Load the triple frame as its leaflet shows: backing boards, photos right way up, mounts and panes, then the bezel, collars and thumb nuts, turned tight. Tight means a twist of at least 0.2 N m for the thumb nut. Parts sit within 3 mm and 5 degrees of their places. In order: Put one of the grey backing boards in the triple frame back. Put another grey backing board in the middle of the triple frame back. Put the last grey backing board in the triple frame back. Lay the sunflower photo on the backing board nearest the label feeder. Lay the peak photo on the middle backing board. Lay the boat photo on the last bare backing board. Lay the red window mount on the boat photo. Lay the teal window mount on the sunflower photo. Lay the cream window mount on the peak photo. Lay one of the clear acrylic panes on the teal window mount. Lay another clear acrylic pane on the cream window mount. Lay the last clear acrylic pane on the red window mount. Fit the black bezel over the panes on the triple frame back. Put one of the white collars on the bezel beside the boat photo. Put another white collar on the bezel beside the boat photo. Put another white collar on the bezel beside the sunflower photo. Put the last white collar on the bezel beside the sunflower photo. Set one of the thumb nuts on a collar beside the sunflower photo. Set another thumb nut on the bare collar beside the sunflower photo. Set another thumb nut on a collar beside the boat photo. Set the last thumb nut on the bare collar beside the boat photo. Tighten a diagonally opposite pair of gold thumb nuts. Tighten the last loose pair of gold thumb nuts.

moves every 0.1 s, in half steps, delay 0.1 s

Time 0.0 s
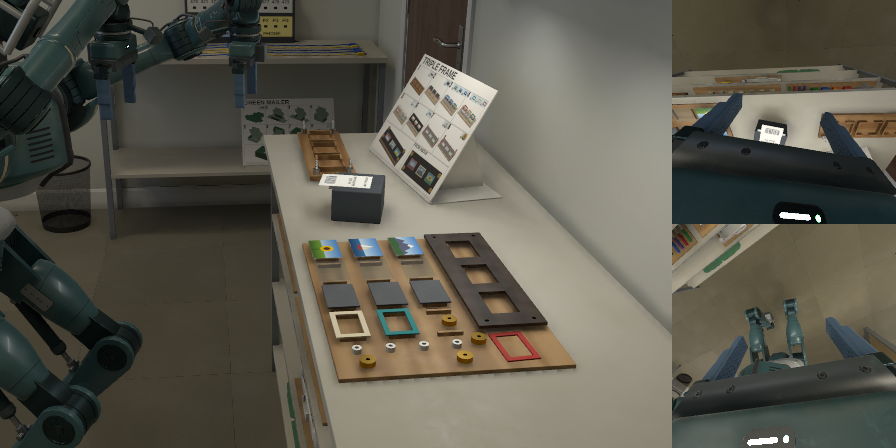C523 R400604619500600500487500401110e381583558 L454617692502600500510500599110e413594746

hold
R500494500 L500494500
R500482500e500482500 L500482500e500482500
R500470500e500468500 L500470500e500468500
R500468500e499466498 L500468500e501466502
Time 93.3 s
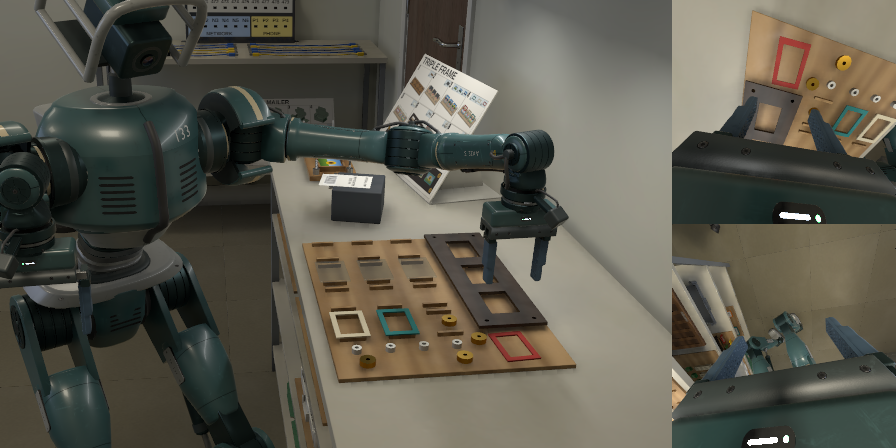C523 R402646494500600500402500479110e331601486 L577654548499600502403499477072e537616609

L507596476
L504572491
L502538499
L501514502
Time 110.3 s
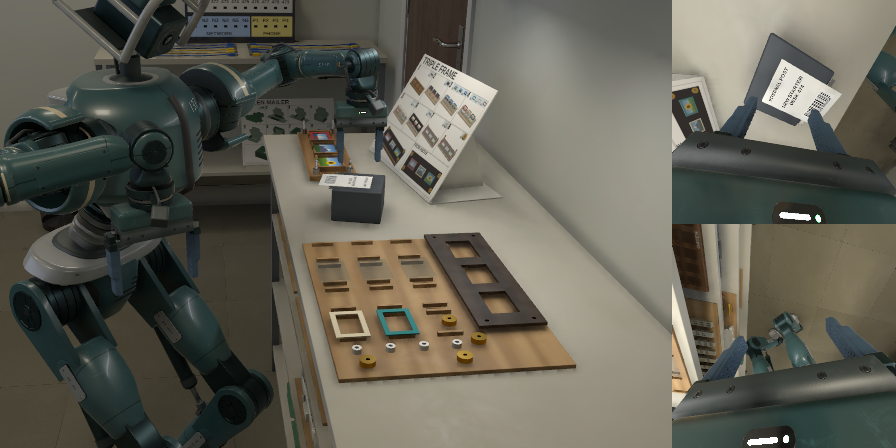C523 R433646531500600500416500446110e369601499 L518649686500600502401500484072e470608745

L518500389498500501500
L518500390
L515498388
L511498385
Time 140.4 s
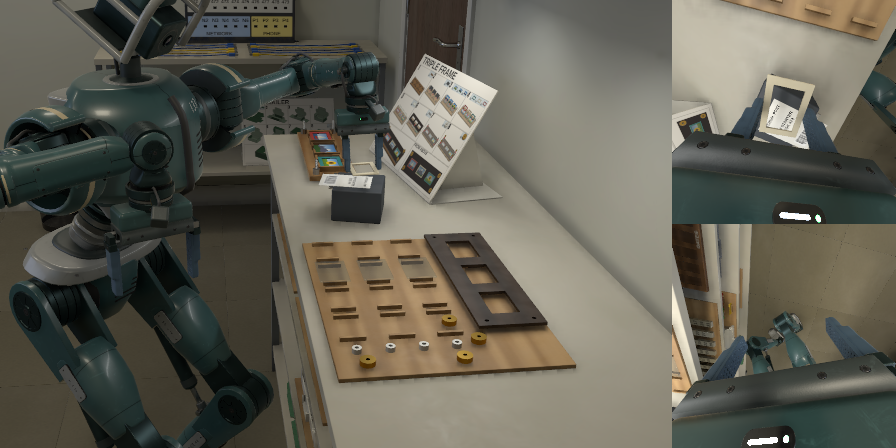C523 R433646531500600500416500446110e369602499 L520649676506600499401505485056e480613741

L484502610501500497500e400526533
L476504612e393506525
Re500498500 L468506615e382482520
Re500502500 L469504616500500500500e386466511
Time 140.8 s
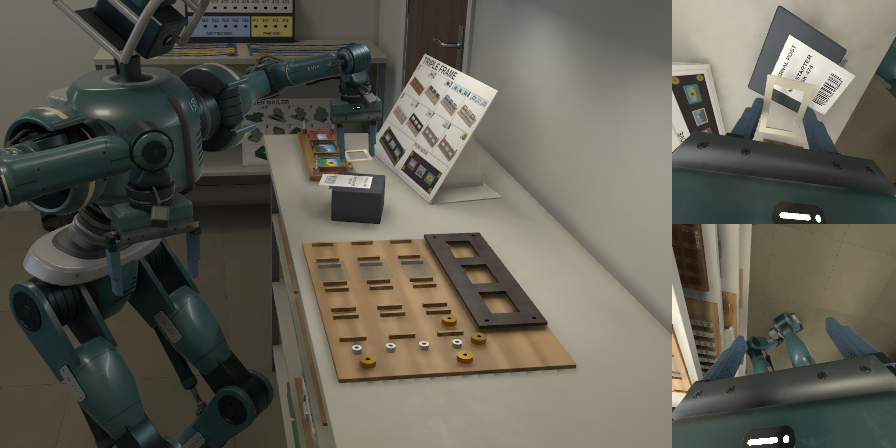C523 R433646531500600500416500446110e369602499 L516650700507600498401507485056e458617749

L475502615499500498500e403476502
L478500612e426494497
L476498608501500497500
L474498609
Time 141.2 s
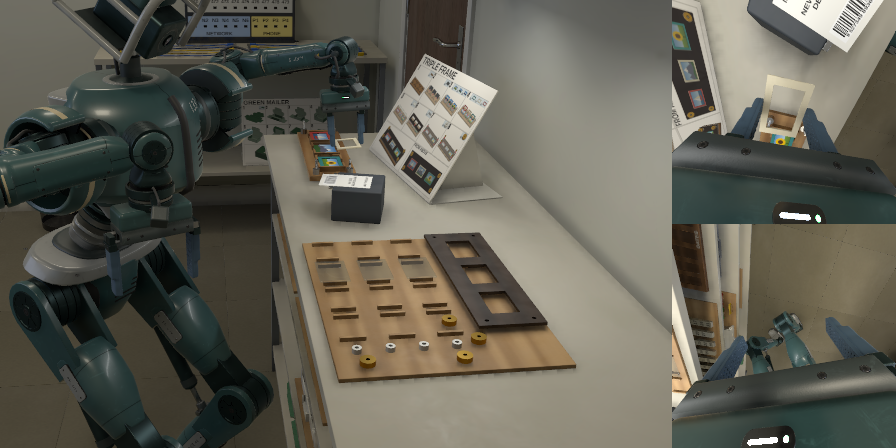C523 R432646531500600500416500446110e369602499 L511650724508600497401507485056e437612750

L473498610
L474496609500500500500e470506495
L479492604
L480490606501500497500
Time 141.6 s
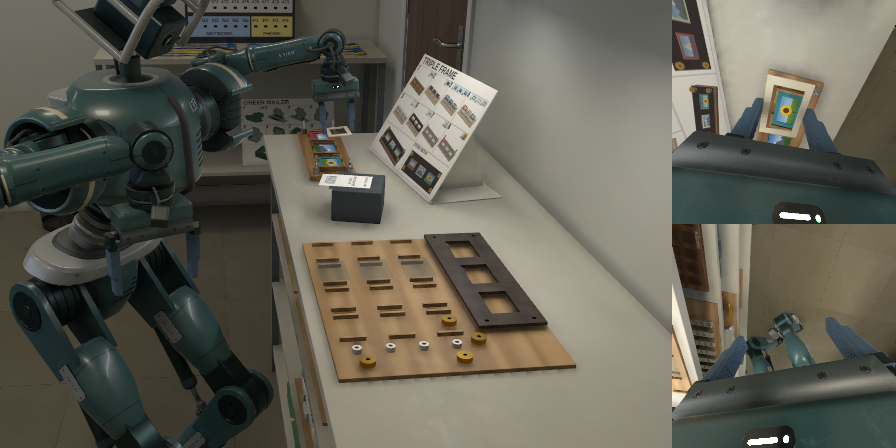C523 R433646531500600500416500446110e369602499 L506650747509600497401508485056e428613749

L476494608
L477506601501500497500
L482522589e505508502
L488540570
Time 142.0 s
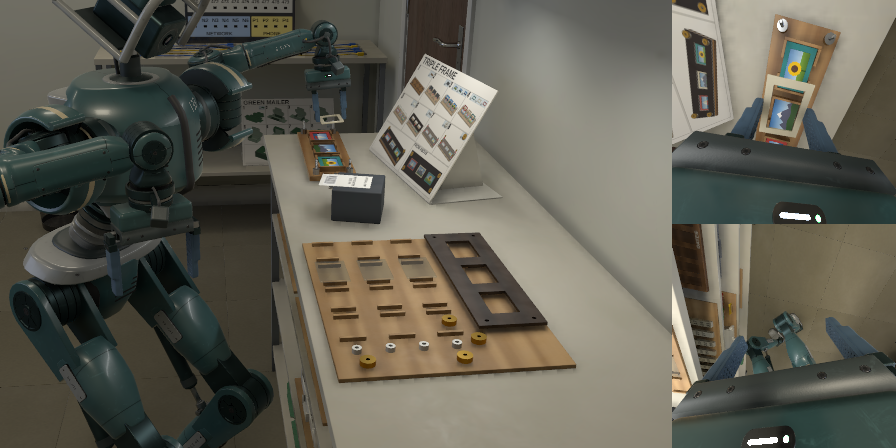C523 R433646531500600500416500446110e369602499 L501649769510599497402510485056e426612749

L491552550
L495560532
L497564520
L501560511
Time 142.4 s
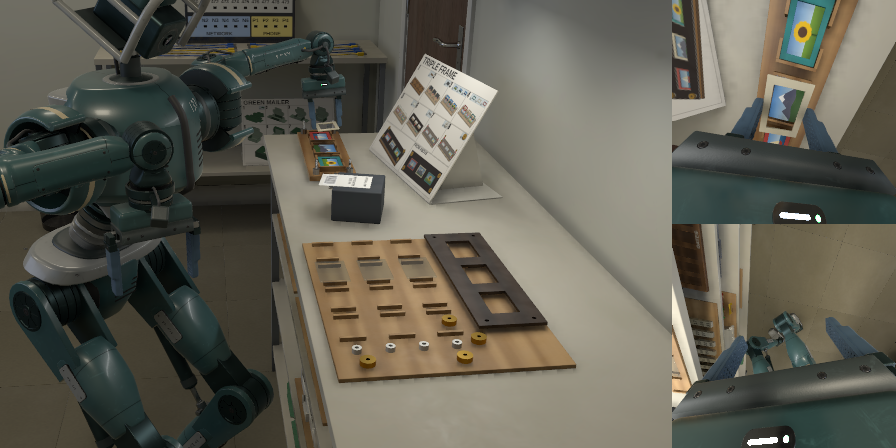C523 R433646531500600500416500446110e369602499 L499659781510599497402510485056e427616749

L501552506e502526499
L502530504e502518499
hold
hold
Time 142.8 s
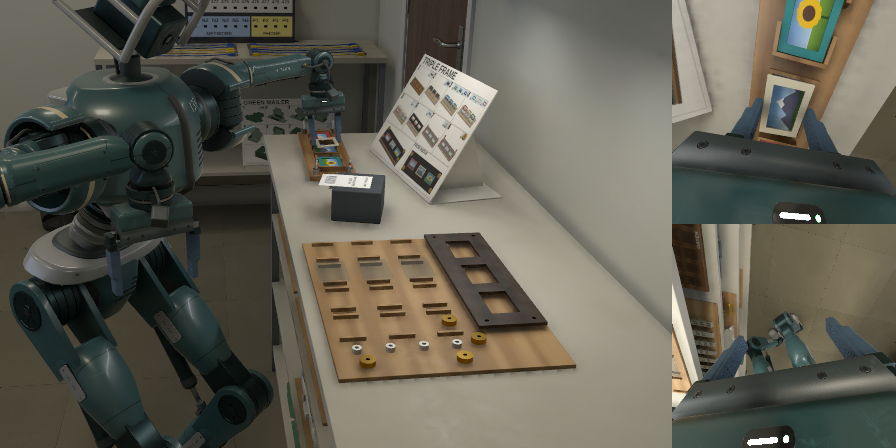C523 R433646531500600500416500446110e369602499 L499669783511599497402510485056e427620749

L501500497
hold
hold
L498504501499502498500
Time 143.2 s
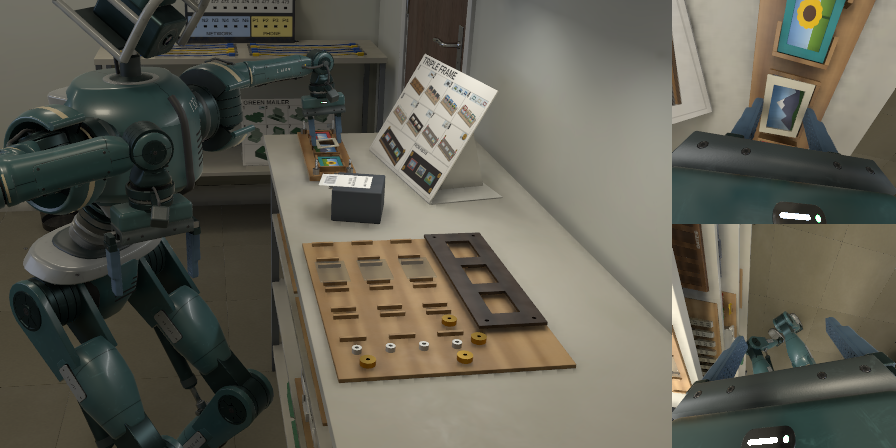C523 R433646531500600500416500446110e369602499 L499669782510599497402510485056e427620749

L498506501
L498508501
L498510501
L497508504504500503500
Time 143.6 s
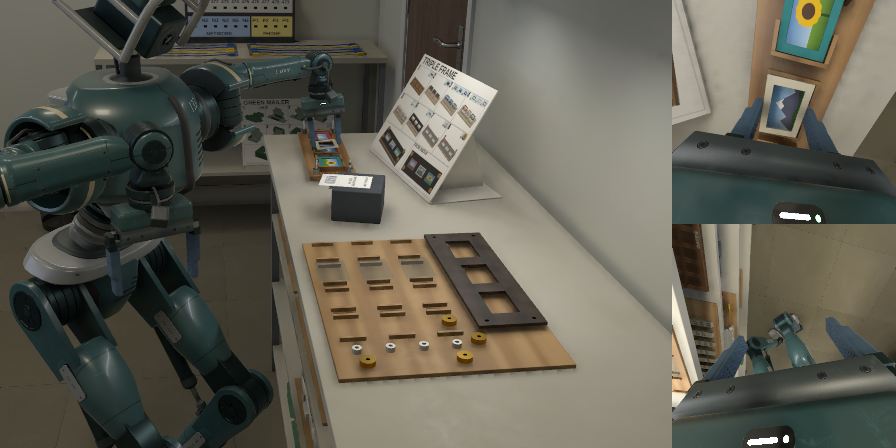C523 R433646531500600500416500446110e369602499 L499671783511599497402511486056e427620749

L498506505506500503500
L498504501508500507500
L497506499507500512500
L497508499504500516500
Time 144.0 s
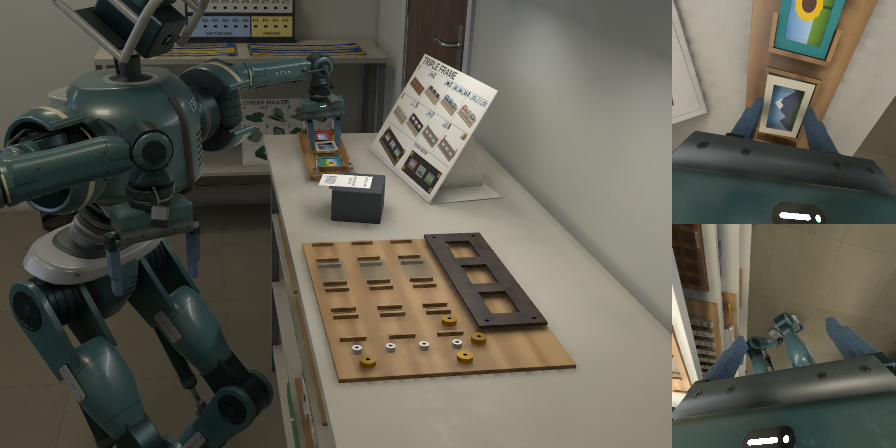C523 R433646531500600500416500446110e369602499 L499672783509600500401509486056e427620749

L499508498500500513500
L500504500499500507500
hold
L500500500
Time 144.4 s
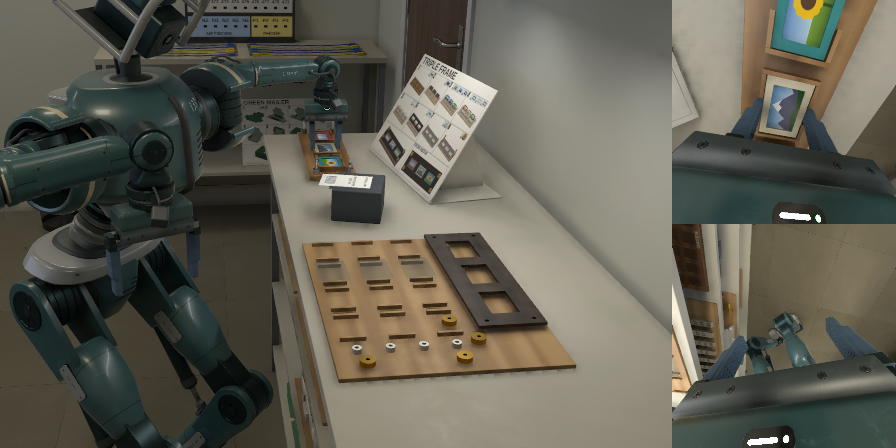C523 R433646531500600500416500446110e369602499 L498673783500600502401500487056e430618749

hold
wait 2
L500500500500500500514
L500500500500500500508
hold
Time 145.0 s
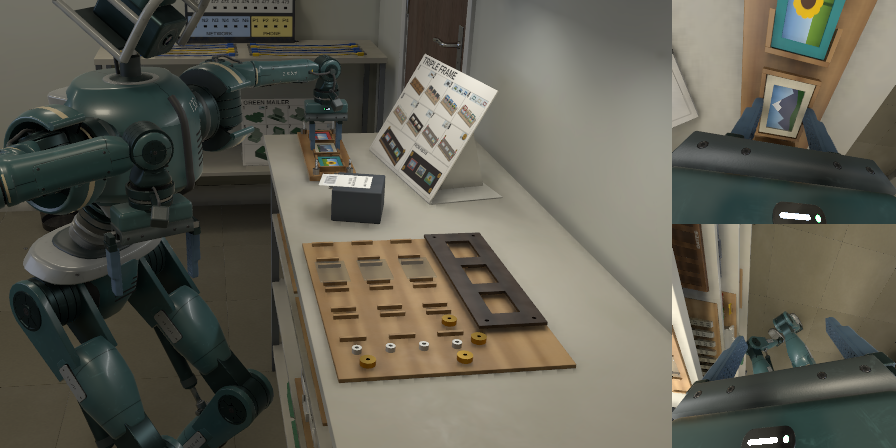C523 R433646531500600500416500446110e369602499 L498673783500600502401500487057e430618749

hold
L501484497
L503456496
L502426487e501478502
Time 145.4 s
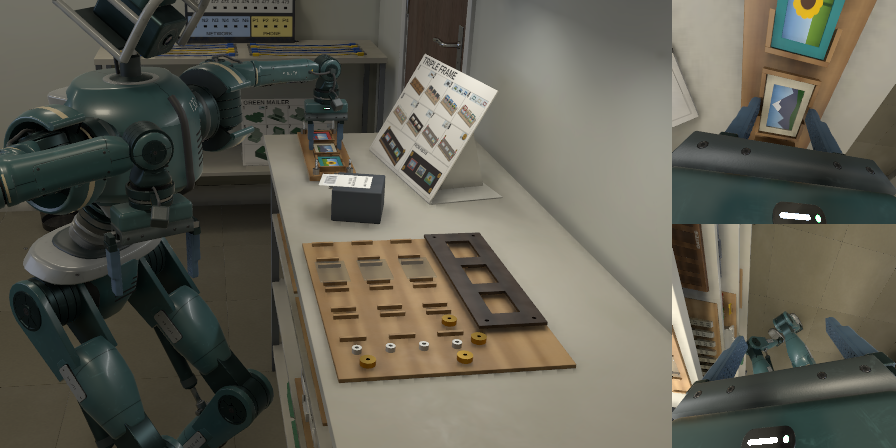C523 R433646531500600500416500446110e369602499 L498672783500600502401500487064e430617749

Re500502500 L504406469e498476501
L509408445500500500508e495472498
L520428423e496458497
L525456407e499466498
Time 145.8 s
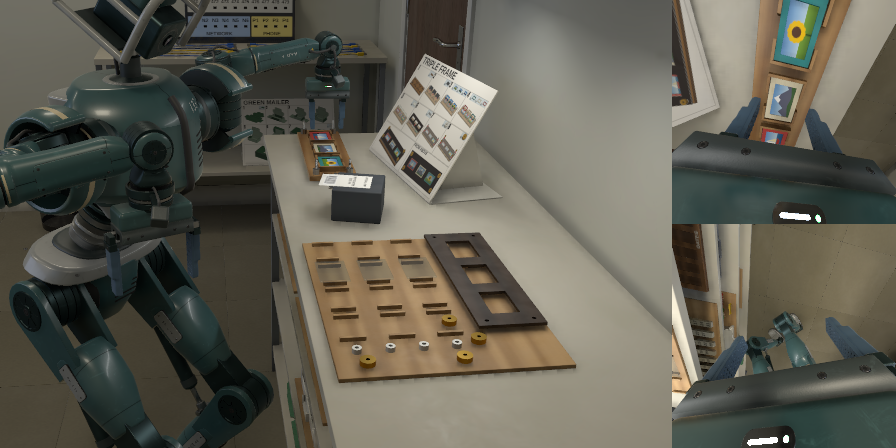C523 R433646531500600500416500446110e369602499 L499655777500600502401500487064e430612749

L527480397498498501500
L525494394
L526502391
L526504388
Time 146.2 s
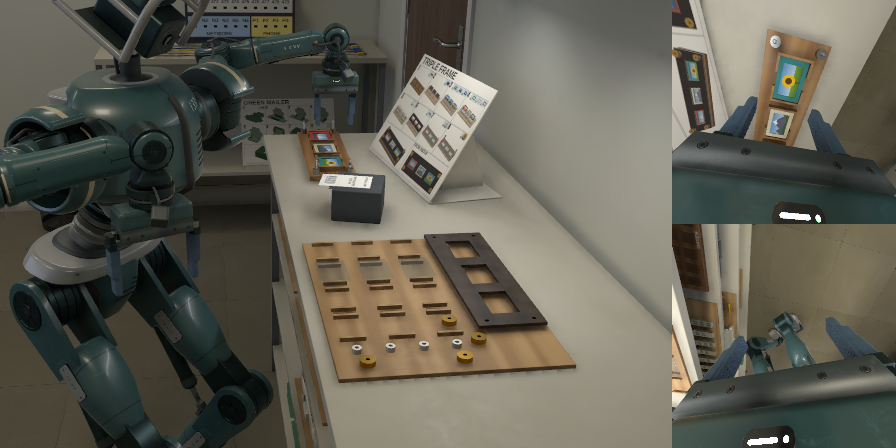C523 R433646531500600500416500446110e369602499 L504649756500600502401500486072e430607749

L529502389e530478502
L527500390
L522502388
L520502389
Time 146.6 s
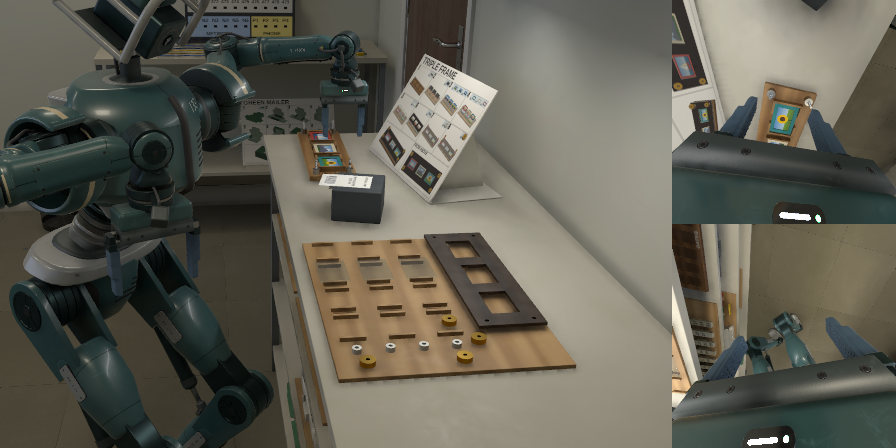C523 R432646531500600500416500446110e369602499 L510649733499600502401500486072e437604749

L520500389
L524500388
L526502388500498500500
L526502387
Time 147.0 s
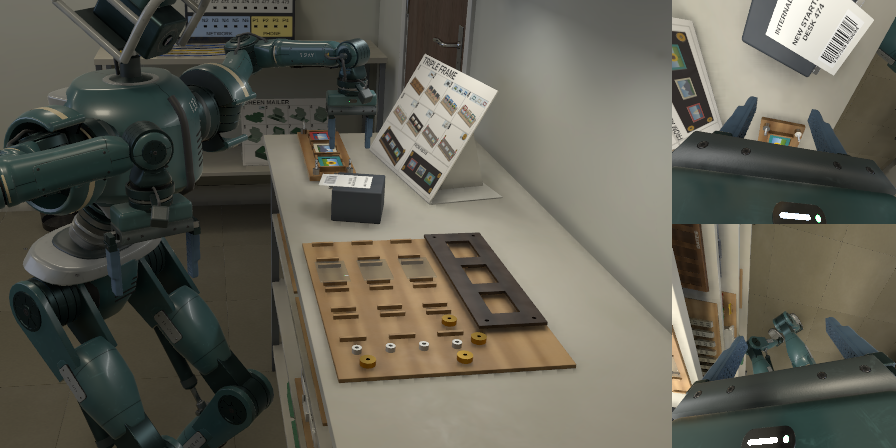C523 R433646531500600500416500446110e369602499 L514649709500600502401500486072e450603749

L520502385
L516500385
L513500384
L507500385
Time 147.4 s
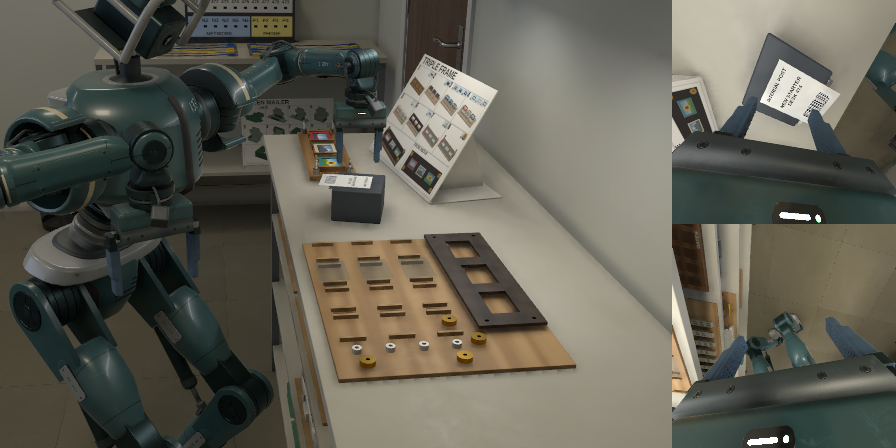C523 R433646531500600500416500446110e369602499 L518650685499600503401500485072e473608744

L498498386
Re500500500 L487498387498498501500e596526426
L481498388
L477498390
